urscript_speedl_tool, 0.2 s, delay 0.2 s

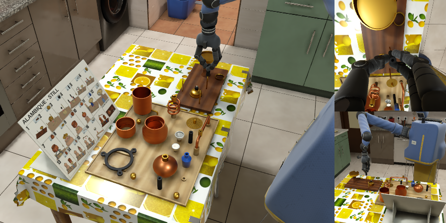R 197 883 1301, 7 100 1, 91 -6 -41, 0, tips 0 -12 176, 15 13 178, -15 8 177. Base. Camera 1046, 0 67 74, 100 0 0

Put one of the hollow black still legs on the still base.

speedl(in_tool([-0.002, 0.005, 0.017, -0.04, 0.01, 0.00]), a=5)
rq_move(254)
set_thumb([0.000, 0.000, 0.000])
set_index([0.000, 0.000, 0.000])
set_middle([0.000, 0.000, 0.000])
set_base([0.000, 0.000, 0.00])
